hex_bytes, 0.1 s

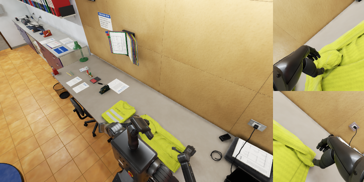R 389 1282 561, 18 97 18, 67 -25 70, 39, tips 15 20 125, 21 74 125, 4 74 125, -13 74 122, -27 76 109. L 29 1272 829, 19 97 17, -71 25 -66, 39, tips 15 -20 125, 21 -74 125, 4 -74 125, -12 -75 121, -28 -76 109. Base. Camera 1359, -4 68 74, 100 6 0

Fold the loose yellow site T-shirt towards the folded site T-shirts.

7E97BD76D8708217449648008008008008008008008008008008008008008008008477CB7897998108CC984800800800800800800800800800800800800800800800800800800
